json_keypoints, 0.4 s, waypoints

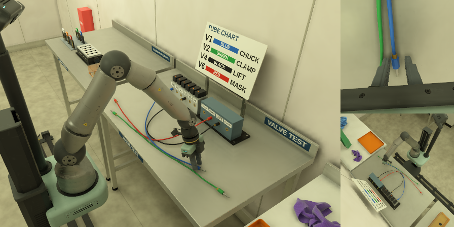R 494 -200 20, 10 -24 -97, 92 39 0, 26. Base. Camera -93 -887 907, 45 69 -57, 83 -55 0
{"arm": {"points": [482.1, -171.5, 136.3, 472.9, -208.8, 20.3, 515.7, -190.8, 20.4]}, "base": [0.0, 0.0, 0.000]}

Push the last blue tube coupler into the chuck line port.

{"arm": {"points": [481.8, -171.2, 132.2, 485.0, -203.5, 16.2, 503.8, -195.6, 16.3]}}
